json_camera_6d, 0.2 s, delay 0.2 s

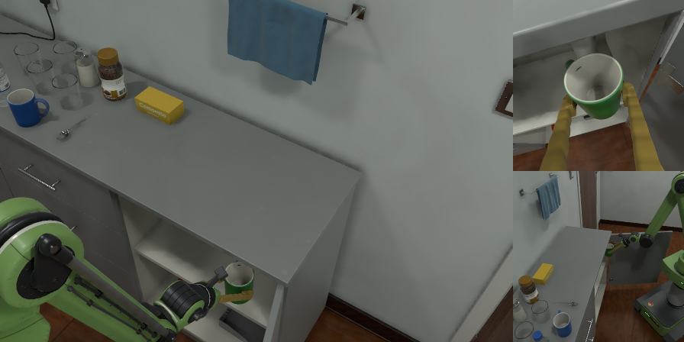R -57 306 1372, 43 5 90, 80 45 -40, 74. Camera 1893, 3 -69 -72
{"arm": {"position": [-0.057, 0.306, 1.372], "rotation": [0.430, -0.890, -0.152, 0.796, 0.453, -0.402], "gripper": 0.074}}

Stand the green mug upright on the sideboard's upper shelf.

{"arm": {"position": [-0.002, 0.306, 1.470], "rotation": [0.428, -0.890, -0.156, 0.796, 0.453, -0.402], "gripper": 0.064}}
